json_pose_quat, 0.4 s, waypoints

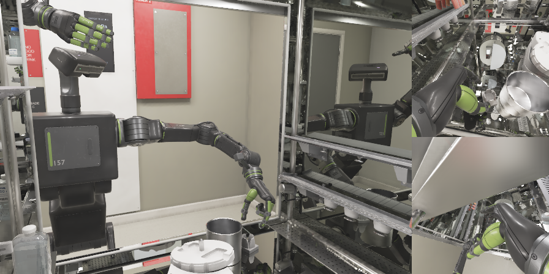R 290 105 1496, -5 95 -32, 99 -1 -17, 96, tips 15 -12 123, 21 106 124, 4 106 125, -13 107 122, -28 104 102. L 413 513 936, 19 -51 -84, -90 -43 6, 33, tips 15 -13 125, 15 -80 126, 6 -44 74, -10 -40 65, -22 -39 59. Camera 1166 13 1359, -90 40 -17, 40 91 0
{"right": {"position": [0.290, 0.105, 1.496], "rotation": [0.457, -0.610, -0.535, -0.364], "gripper": 0.096, "thumb": [0.015, -0.012, 0.123], "index": [0.021, 0.106, 0.124], "middle": [0.004, 0.106, 0.125], "ring": [-0.013, 0.107, 0.122], "little": [-0.028, 0.104, 0.102]}, "left": {"position": [0.413, 0.513, 0.936], "rotation": [0.173, 0.816, -0.503, 0.224], "gripper": 0.033, "thumb": [0.015, -0.013, 0.125], "index": [0.015, -0.080, 0.126], "middle": [0.006, -0.044, 0.074], "ring": [-0.010, -0.040, 0.065], "little": [-0.022, -0.039, 0.059]}}

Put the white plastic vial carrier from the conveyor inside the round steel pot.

{"right": {"rotation": [0.457, -0.609, -0.535, -0.365]}, "left": {"position": [0.409, 0.517, 0.920], "rotation": [0.180, 0.772, -0.559, 0.242], "ring": [-0.009, -0.040, 0.065], "little": [-0.021, -0.039, 0.059]}}
